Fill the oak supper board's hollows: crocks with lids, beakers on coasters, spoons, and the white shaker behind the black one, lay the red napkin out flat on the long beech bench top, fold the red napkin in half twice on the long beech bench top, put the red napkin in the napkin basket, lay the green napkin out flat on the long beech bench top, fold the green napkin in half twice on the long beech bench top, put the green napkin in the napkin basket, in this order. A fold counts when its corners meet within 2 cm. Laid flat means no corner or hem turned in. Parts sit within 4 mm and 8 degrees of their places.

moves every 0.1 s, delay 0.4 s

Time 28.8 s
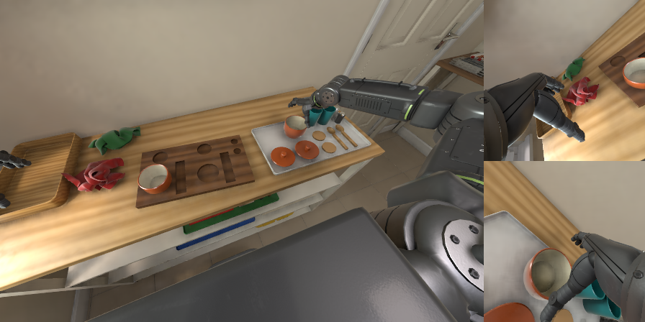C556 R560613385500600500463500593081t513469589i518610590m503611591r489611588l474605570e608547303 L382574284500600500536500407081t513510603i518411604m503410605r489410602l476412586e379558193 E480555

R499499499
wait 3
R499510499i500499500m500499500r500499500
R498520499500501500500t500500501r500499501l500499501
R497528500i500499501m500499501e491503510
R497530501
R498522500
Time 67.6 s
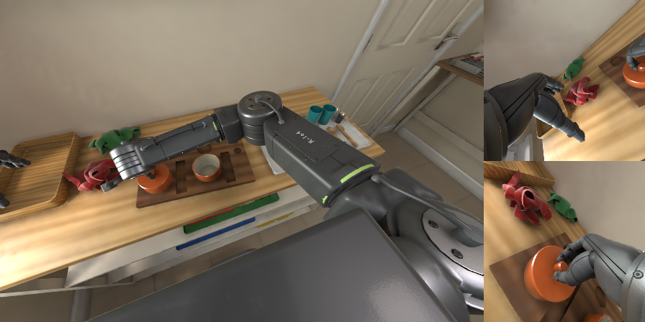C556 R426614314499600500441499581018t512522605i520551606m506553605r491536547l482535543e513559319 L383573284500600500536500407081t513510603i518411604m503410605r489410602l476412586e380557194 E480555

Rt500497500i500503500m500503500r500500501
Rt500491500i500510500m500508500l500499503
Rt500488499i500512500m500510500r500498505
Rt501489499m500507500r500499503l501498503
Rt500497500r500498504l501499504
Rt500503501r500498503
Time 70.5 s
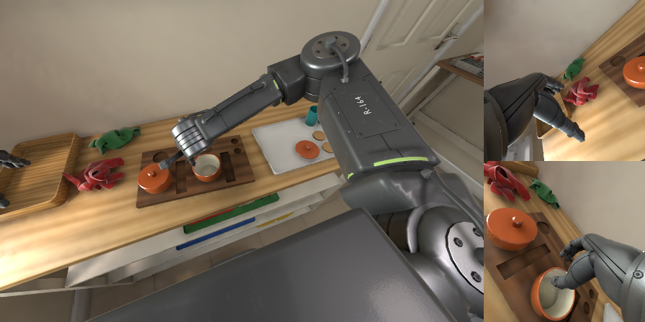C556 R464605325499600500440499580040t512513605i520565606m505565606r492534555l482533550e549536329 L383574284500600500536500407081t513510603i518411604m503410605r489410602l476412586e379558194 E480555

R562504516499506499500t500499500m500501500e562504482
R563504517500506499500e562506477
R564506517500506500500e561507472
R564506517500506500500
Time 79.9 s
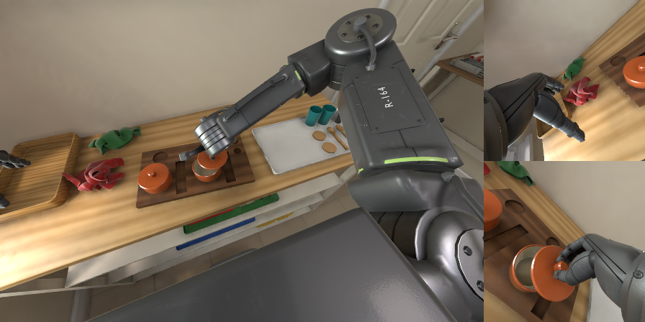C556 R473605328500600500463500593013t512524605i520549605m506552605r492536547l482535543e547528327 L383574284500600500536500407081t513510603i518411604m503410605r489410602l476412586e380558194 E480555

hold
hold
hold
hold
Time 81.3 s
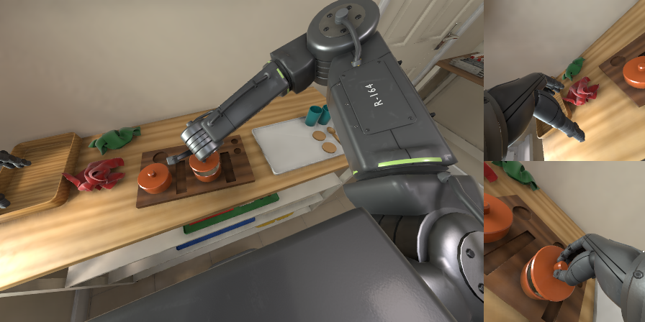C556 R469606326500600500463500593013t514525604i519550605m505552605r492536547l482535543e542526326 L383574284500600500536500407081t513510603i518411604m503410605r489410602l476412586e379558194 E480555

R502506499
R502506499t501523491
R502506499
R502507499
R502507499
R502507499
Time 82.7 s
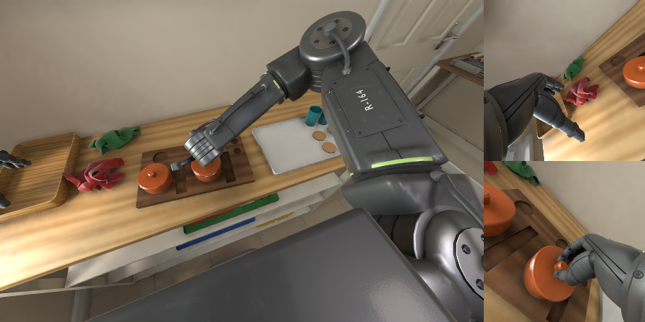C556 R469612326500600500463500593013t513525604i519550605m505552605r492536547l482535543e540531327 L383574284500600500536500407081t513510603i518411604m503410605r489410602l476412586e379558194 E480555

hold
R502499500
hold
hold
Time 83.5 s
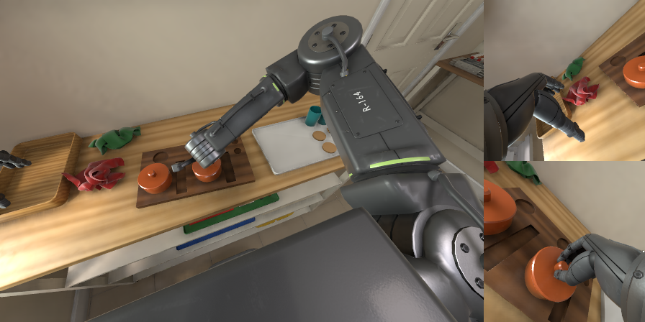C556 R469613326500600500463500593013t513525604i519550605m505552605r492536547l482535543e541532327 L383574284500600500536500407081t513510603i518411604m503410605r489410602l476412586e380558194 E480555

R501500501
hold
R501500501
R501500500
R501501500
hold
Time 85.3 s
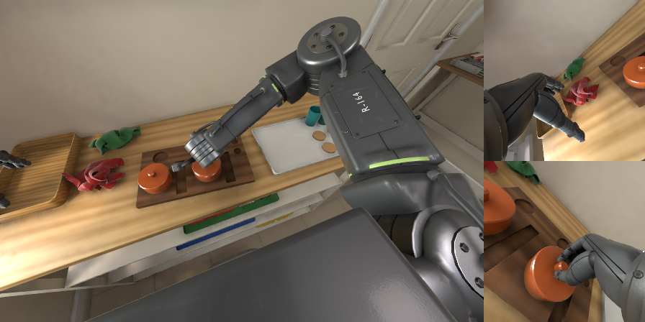C556 R469613327500600500463500593013t512525604i519550605m505552605r492536547l482535543e540532327 L383574284500600500536500407081t513510603i518411604m503410605r489410602l476412586e379558194 E480555

hold
hold
hold
R501500500
hold
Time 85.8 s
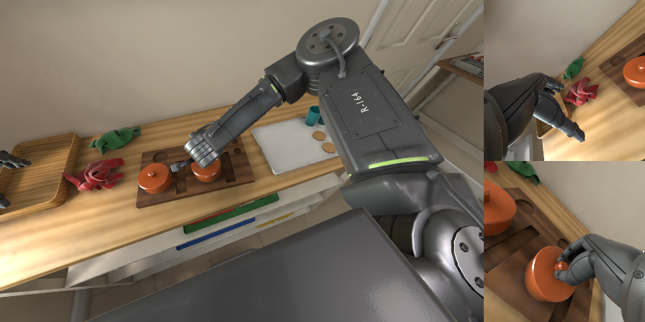C556 R468614326500600500463500593013t512525604i519549605m505552605r492536547l482535543e540532327 L383574284500600500536500407081t513510603i518411604m503410605r489410602l476412586e379558194 E480555

hold
R501500499t500519494i499492498m500489495
Rt500507498i500497499m500496498
Rt500499500i500501500m500501500
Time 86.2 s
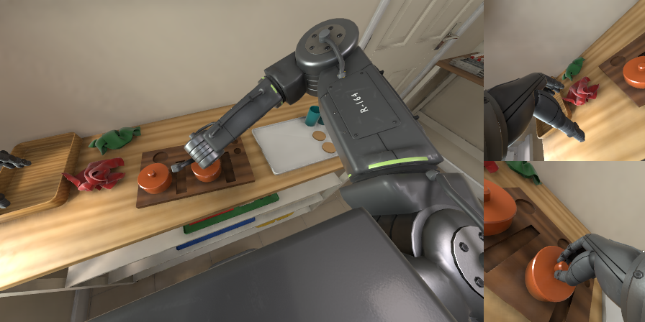C556 R468614327500600500463500593013t512525604i519549605m505552605r492536547l482535543e540533327 L383574284500600500536500407081t513510603i518411604m503410605r489410602l476412586e379558194 E480555

Ri500502500
Rt500499500i499502500m500502500
Rt500499500i499502500m500502500
Rt500499500
Ri500501500
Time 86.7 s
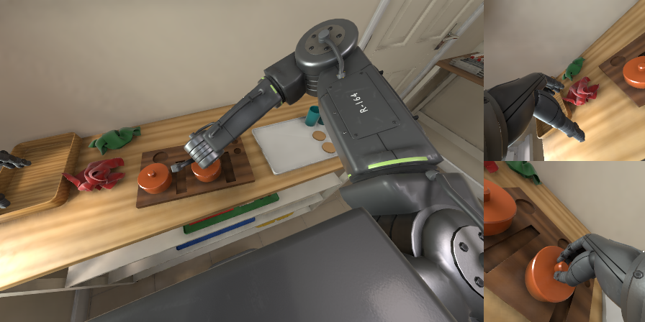C556 R468614327500600500463500593017t512522604i519551605m505554606r492536547l482535543e540533327 L383574284500600500536500407081t513510603i518411604m503410605r489410602l476412586e379558194 E480555

Rt500498500i500502500m500502500
R501500500t501493500i501509500m500507500r500499503l500499502
Rt501491500i501512500m500510500l500499505
Rt501494500r500498504l500499503
R502500499r500499505
Rl500500501
Rm501500500
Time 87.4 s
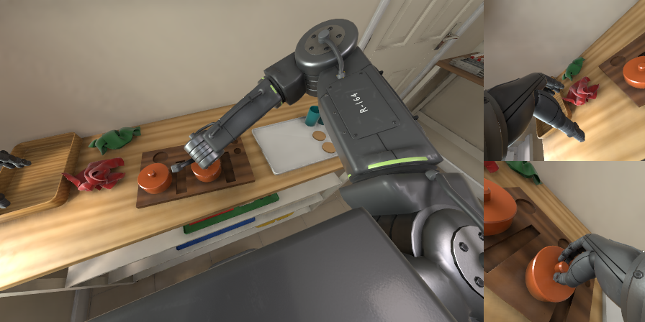C556 R468614327500600500463500593029t512518605i519558605m505560606r492535549l482534544e540533327 L383574284500600500536500407081t513510603i518411604m503410605r489410602l476412586e379558194 E480555

Rr500500502
Rl500500501
Rl501499503
hold
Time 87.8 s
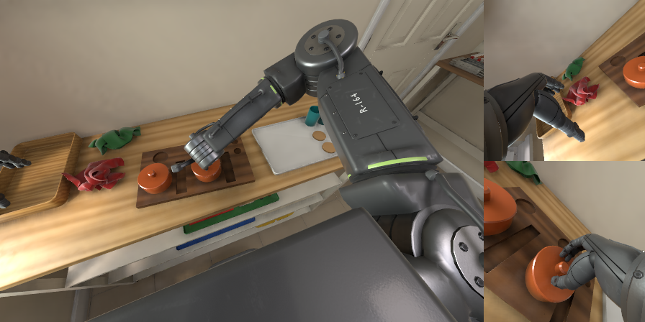C556 R469614327500600500463500593040t512513604i520565605m505566605r492534554l482533547e540533327 L383574284500600500536500407081t513510603i518411604m503410605r489410602l476412586e379558194 E480555

hold
R501494499t500499500i500501500m500501500
R502487500t500498500i500503500m500503500
R510480502500499500500t500497500
R520478504500498500500
R535482508500495500500t500497500i500502500m500502500e541485498
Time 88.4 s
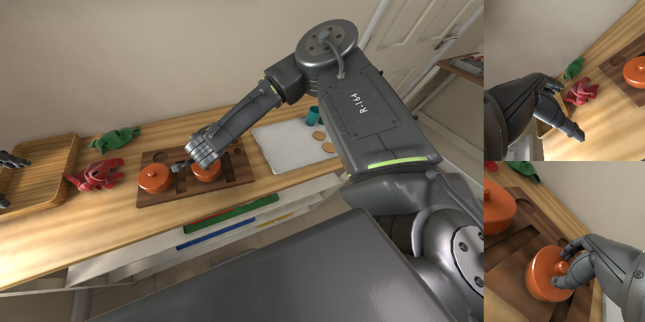C556 R469614327500600500463500593040t512513604i520565605m506565605r492533556l482532550e540533327 L383574284500600500536500407081t513510603i518411604m503410605r489410602l476412586e379558194 E480555

R548490511500494500500i500502500m500502500e554489496
R557496513500493500500t500498500i500503500m500502500e564493493
R561499514500492500500t500498500m500502500e573505490
R563500513500492500500t500498500i500502500m500502500e582519486
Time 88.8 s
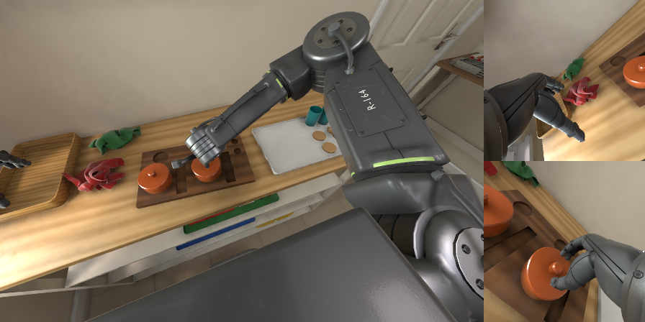C556 R472609327500600500462500593045t512511604i520568605m506568605r492533556l482532550e547529327 L383574284500600500536500407081t513510603i518411604m503410605r489410602l476412586e380558194 E480555

R563501513500492499500t500498500i500502500m500502500e586530479
R564501512500492499500t500497500i500503500m500503500e584531470
R563501512500492499500e580530462
R563500513500492500500t500497500i500502500m500503500e574526455
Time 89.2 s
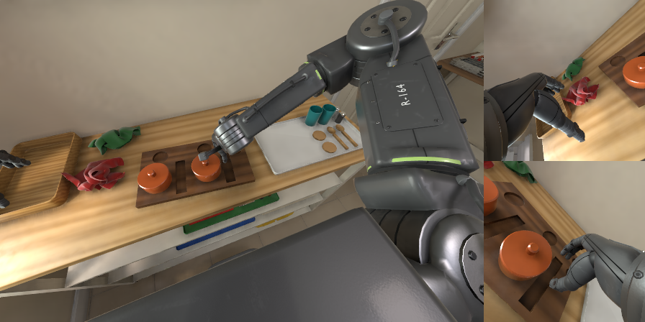C556 R488607332500600500455500589050t512508604i520571605m506571605r492533556l482532550e569529325 L383573284500600500536500407081t513510603i518411604m503410605r489410602l476412586e379558194 E480555

R563500513500492500500t500497500i500502500e568526449
R564500514500492500500i500502500m500502500e560524445
R564501514500492500500t500497500i500503500m500503500
R564501514500492500500
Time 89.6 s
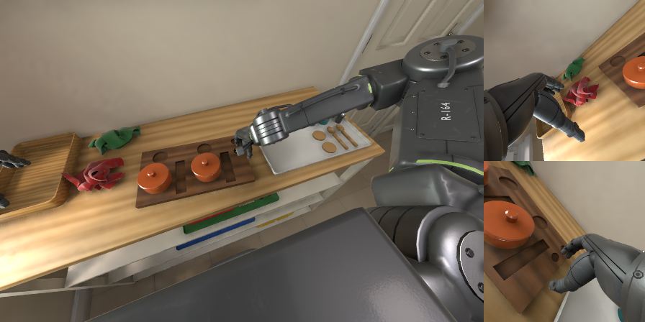C556 R507607337500600500447500585056t512505605i520574605m506574605r492533556l482532550e594538315 L383573284500600500536500407081t513510603i518411604m503410605r489410602l476412586e379558193 E480555

R564502514500492500500t500497500i500503500m500503500
R564502515500492499500
R564502515501492499500t500497500i500503500m500503500
R563504515501492499500
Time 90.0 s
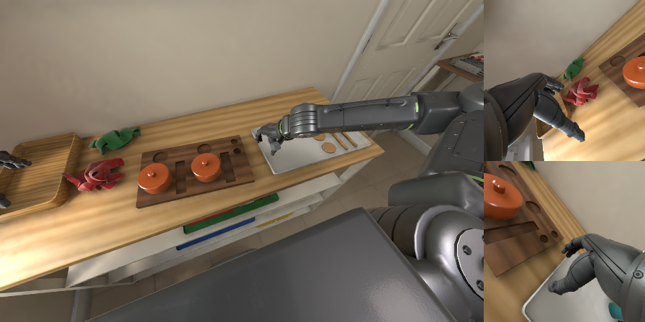C556 R527608342500600500440500580062t512502605i520577606m506577605r492533556l482532550e613546298 L382574284500600500536500407081t513510603i518411604m503410605r489410602l476412586e379558194 E480555

R562507515501492500500i500502500
R561509515500491500500
R560511516500490500500t500499500m500501500
R560514516500489499500
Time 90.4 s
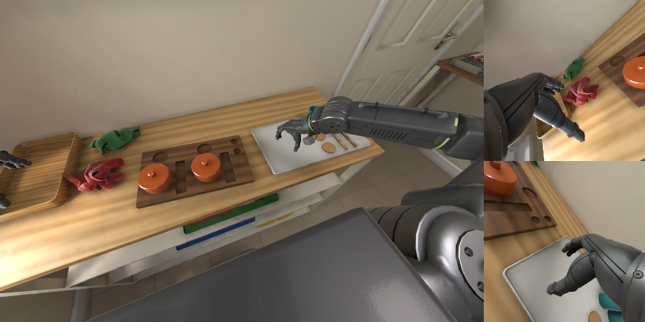C556 R546609347500600500433500574069t512499605i520580606m506580605r492533556l482532550e621551283 L382574285500600500536500407081t513510603i518411604m503410605r489410602l476412586e379558194 E480555

R560517516501489499500i500501500
R559521516501489499500
R557523516501489500500t501499500m500501500
R553522516501490500500
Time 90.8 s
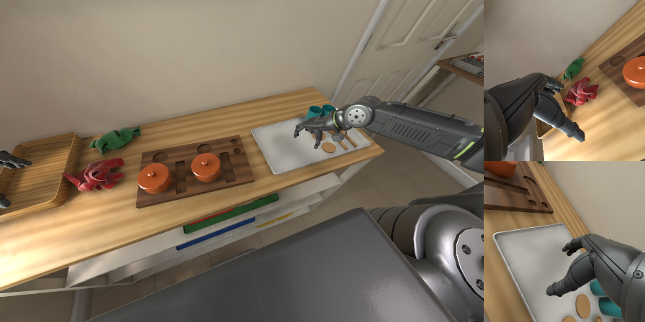C556 R565612353500600499426500568071t512497605i520581606m506581605r492533556l482532550e623553277 L382574285500600500536500407081t513510603i518411604m503410605r489410602l476412586e379558194 E480555

R547520514501491500500
R537515512501493499500
R526511509501494499500
R515506505
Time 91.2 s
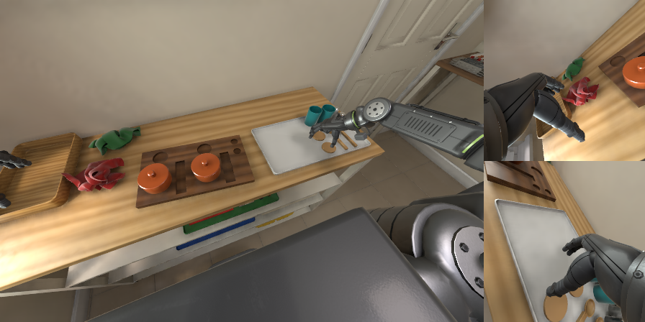C556 R583619358500600499419500558073t512496604i520582605m506582605r492533556l482532550e622553280 L382574285500600500536500407081t513510603i518411604m503410605r489410602l476412586e379558194 E480555

hold
R503501500
hold
hold
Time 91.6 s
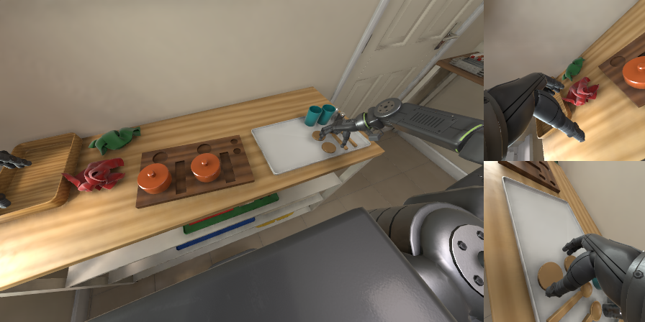C556 R594624362500600500414500552074t513496604i520582605m506582605r492533556l482532550e620552285 L382574285500600500536500407081t513510603i518411604m503410605r489410602l476412586e379558194 E480555

hold
hold
hold
R499499498
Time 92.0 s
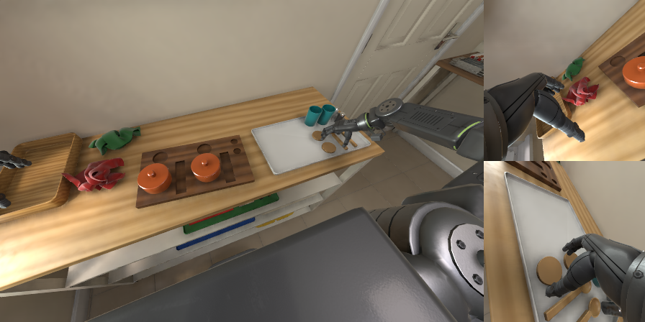C556 R596624363500600500414500551074t513496604i520582605m506582605r492533556l482532550e620551285 L382574285500600500536500407081t513510603i518411604m503410605r489410602l476412586e379558194 E480555

hold
hold
R499499499
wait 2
R499505499t500503501i500499500m499499500
R498511498t500509501i500497501m499496500r500501498l500501499
R498516498t500501500i500501500m500499500r500501500l500501500
R498517498t500508501i500496501m500496500r500500499l500500499
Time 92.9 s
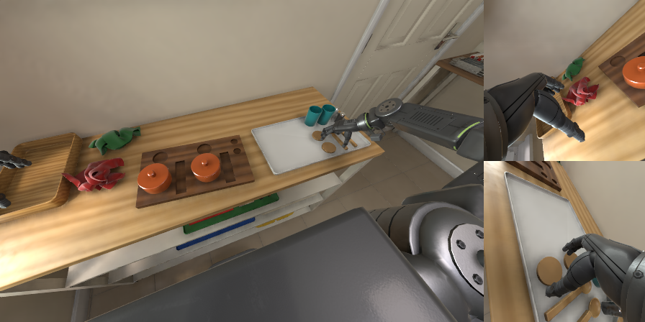C556 R595624363500600500414500551074t513496604i520582605m506582605r492533556l482532550e620552285 L382574285500600500536500407081t513510603i518411604m503410605r489410602l476412586e379558194 E480555

R499513498t500497499i500500499m500501500r500500501l500500501
Rt500501500i500501500m500498500l500499500
Rt500508500i500497500m500495500r500500498l500500499
Rt500497500i500499500m500501500r499500500l501500500
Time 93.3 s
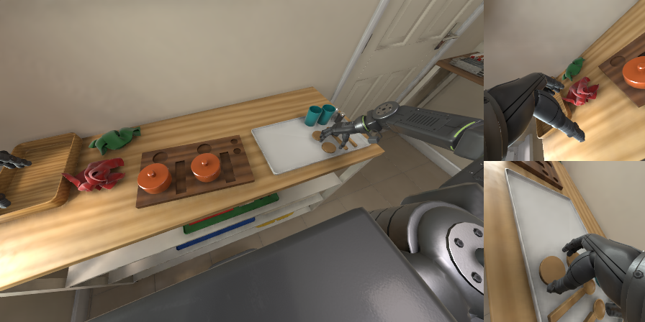C556 R595628362500600500414500551066t513501605i520581606m505580605r492534555l482533550e619552287 L382574285500600500536500407081t513510603i518411604m503410605r489410602l476412586e379558194 E480555

Rt500495499r500500501l500500501
Ri500502499r500500501l500500501
hold
R500500499
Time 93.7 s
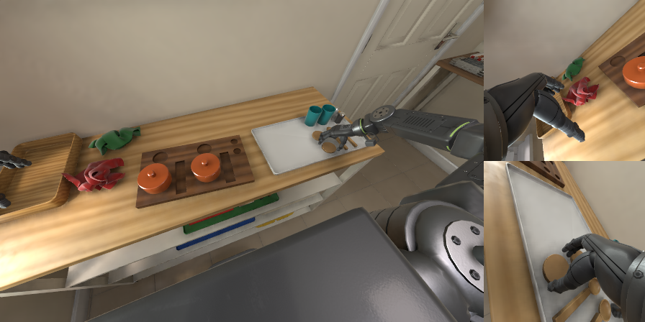C556 R595630362500600500414500551059t513505606i520578606m505576605r492534554l482533549e619552288 L382574284500600500536500407081t513510603i518411604m503410605r489410602l476412586e379558194 E480555

R499501499
R499502499
R499503499
R500503499
R500503499
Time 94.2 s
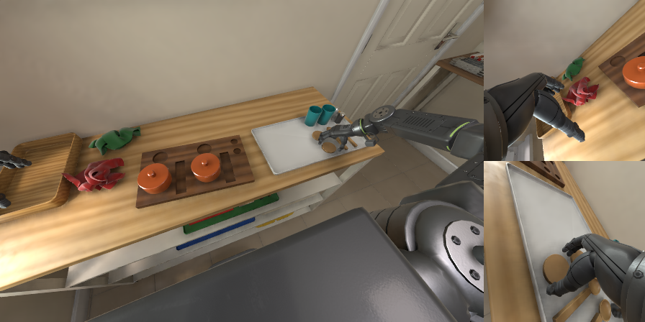C556 R595630362500600500414500551069t513499604i520580605m505580605r492534555l482533550e619552288 L382574284500600500536500407081t513510603i518411604m503410605r489410602l476412586e379558194 E480555

R500502500
R500502500
R500502500
R500502499
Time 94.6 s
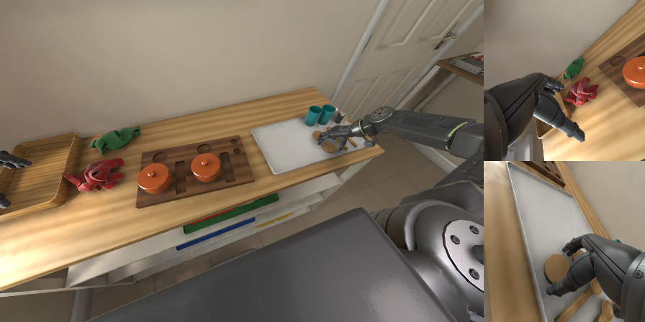C556 R595632362500600500414500551069t513499604i520580605m505580605r492534555l482533550e618552288 L382574284500600500536500407081t513510603i518411604m503410605r489410602l476412586e379558194 E480555

R500499499
hold
hold
hold
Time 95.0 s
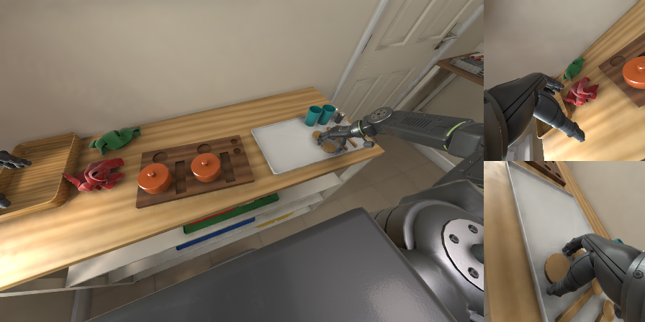C556 R595632362500600500414500551069t513499604i520580605m505580605r492534555l482533550e618552289 L382574285500600500536500407081t513510603i518411604m503410605r489410602l476412586e379558194 E480555

hold
hold
Rt500501500i500498500
Rt500507500i500493500m500494500
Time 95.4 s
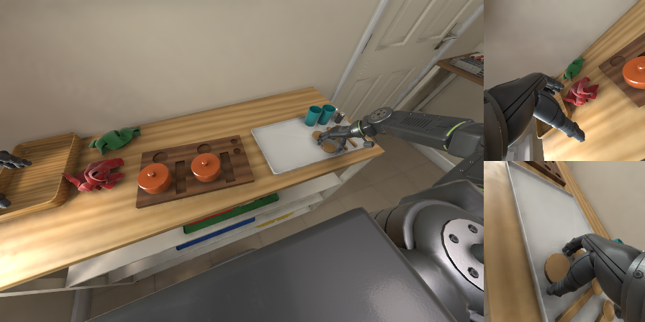C556 R595632362500600500414500551069t513499604i520580605m505580605r492534555l482533550e618552289 L382574285500600500536500407081t513510603i518411604m503410605r489410602l476412586e379558194 E480555

Rt500512500i500488500m500488500
Ri500494500m500489500
Rt500501500i500499500m500495500
Rt500504500i500498500m500500499
Rt500509500i500495500m500498499r500500498l500500498
Rt500514499i499493500m500495499l501500498
Rr500500497l501500498
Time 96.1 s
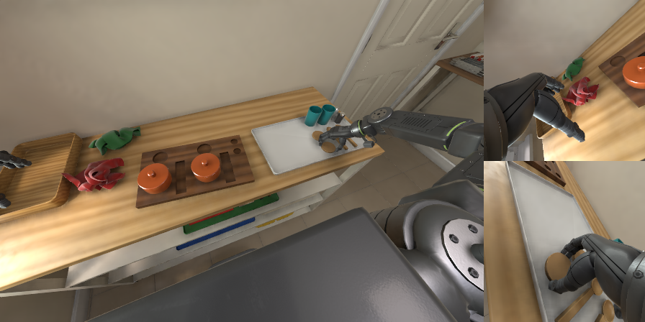C556 R595632362500600500414500551055t513505604i520572605m505572606r492534555l482533550e618552289 L382574285500600500536500407081t513510603i518411604m503410605r489410602l476412586e379558194 E480555

Rt501513499i499492500m500493499l501500498
Rr500500498
Rr500500498l500500498
hold
Rr500500498l500500498
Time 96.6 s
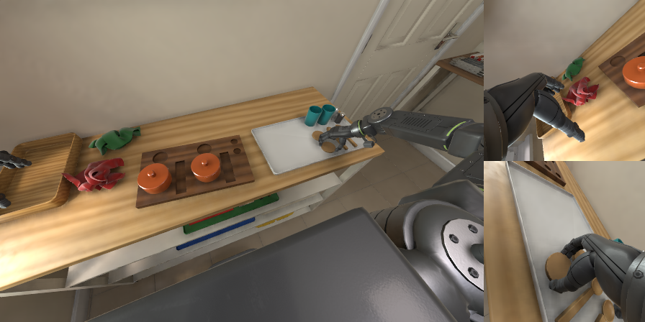C556 R595632362500600500414500551053t513507604i520571605m505572605r492534552l483533547e618552289 L382574285500600500536500407081t513510603i518411604m503410605r489410602l476412586e379558194 E480555

hold
Rr500500498l500501498
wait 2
R500499499r500501499l500501499
R500497499
R500494499
R500490499
R501488499m500495500r499501499
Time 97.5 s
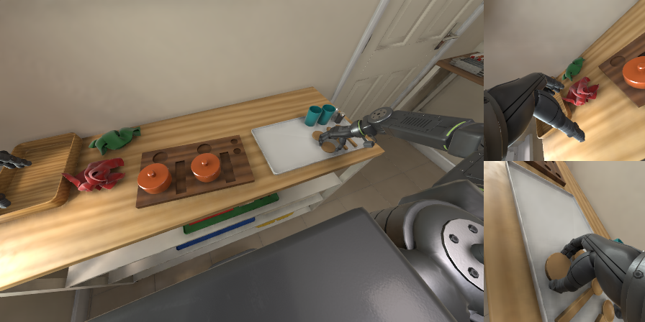C556 R595632362500600500414500551053t513506604i520571605m505572605r492534548l482534544e618552289 L382574284500600500536500407081t513510603i518411604m503410605r489410602l476412586e379558194 E480555

R501487499t500512499i500492499m500493499
R501487499
R500489499
R500492499t501512499i499495500m500495500r500501500
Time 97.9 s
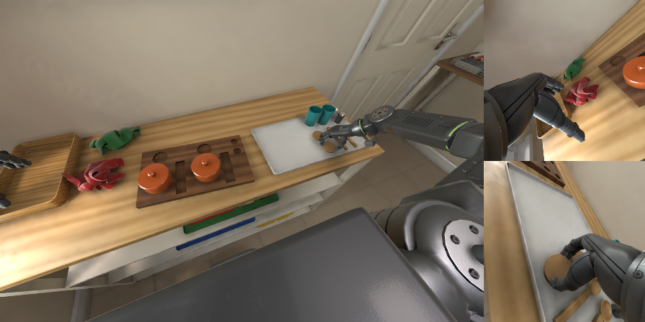C556 R595630362500600500414500551047t513510604i520569605m505570605r492535548l482535543e619552288 L382574285500600500536500407081t513510603i518411604m503410605r489410602l476412586e379558194 E480555

Rt501510499i499496500m500496500
Rt501509499m500497500
Rt501508500i500496500
Rt501507500i500497500m500497500r500500501l500500501
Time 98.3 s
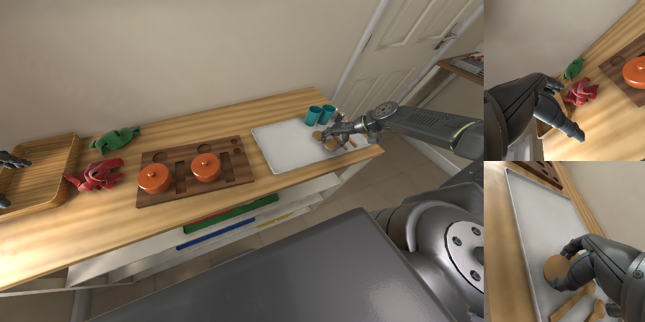C556 R595627362500600500414500551046t512509604i520567605m505569605r491536547l482535543e620551286 L382574285500600500536500407081t513510603i518411604m503410605r489410602l476412586e379558194 E480555

Rr500499501
Rt501508499
R499500499t501509499i499496499
R498501499m500496499
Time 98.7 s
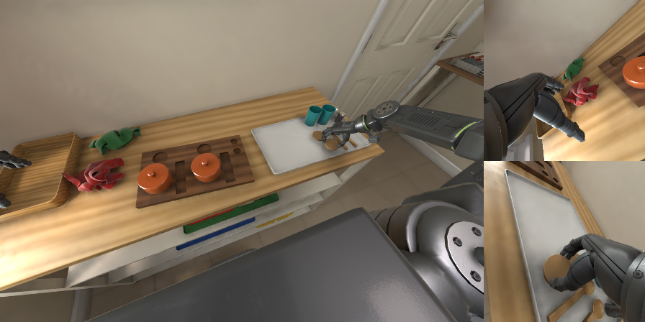C556 R595626362500600500414500551046t513509605i520568606m505569605r491536547l482535543e620551286 L382574285500600500536500407081t513510603i518411604m503410605r489410602l476412586e379558194 E480555

R498504500t499497500i500502500m500501500r500499506l501498505
R498507500
R501498499r500499505
hold
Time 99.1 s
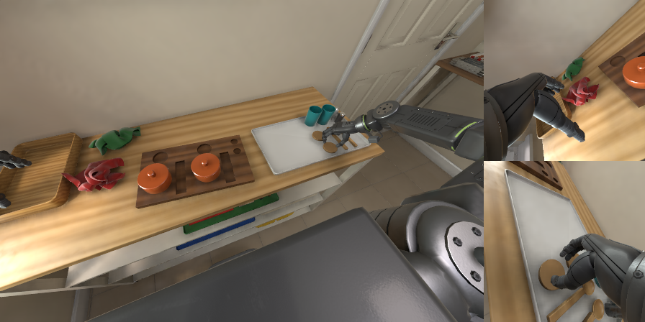C556 R595626362500600500414500551036t514517604i519564605m505566605r491535548l482535544e620551286 L382574285500600500536500407081t513510603i518411604m503410605r489410602l476412586e379558194 E480555

Rr500500502l500500501
Rr500500501l500500501
Rl500500501
Rt500496500i500504500m500504500
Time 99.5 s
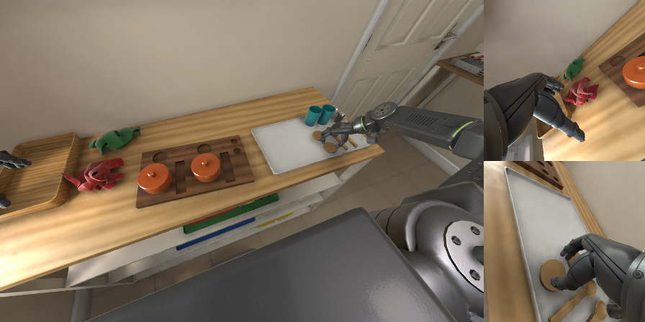C556 R595627362500600500414500551044t513512604i520567605m505568605r492534554l482533549e619551286 L382574284500600500536500407081t513510603i518411604m503410605r489410602l476412586e379558194 E480555

Rt500491500i500509500m500509500
hold
hold
Rm500501500
hold
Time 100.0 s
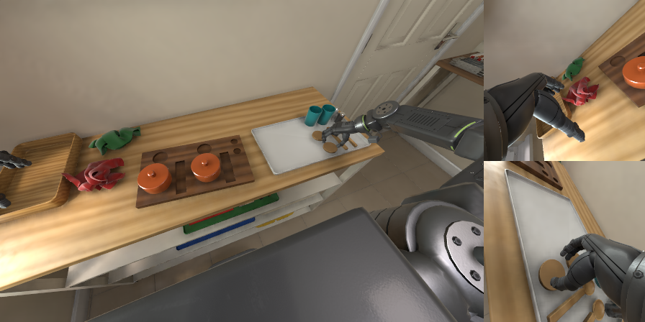C556 R595626362500600500414500551048t513509604i520570605m505570605r492534555l482533550e620551286 L382574285500600500536500407081t513510603i518411604m503410605r489410602l476412586e379558194 E480555

R500503498t500496500i500503500m500503500
R502512498i500504500m500504500
R503518497
R502516498
R501510499
